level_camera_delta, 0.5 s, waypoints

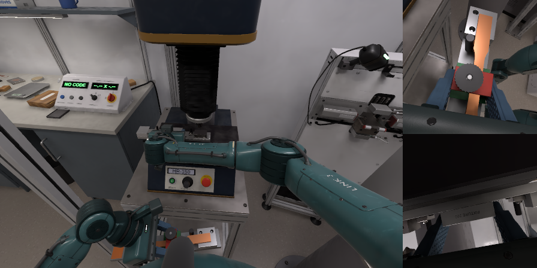R -106 412 501, 6 43 90, -100 0 6, 62. L -76 502 157, 62 79 6, 11 0 -99, 44. Base. Head -6 40. Camera 584, 0 64 76, 100 0 0

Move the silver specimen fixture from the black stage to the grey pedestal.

R514485443501500500490 L500494499500501500460 B500500500 E501500
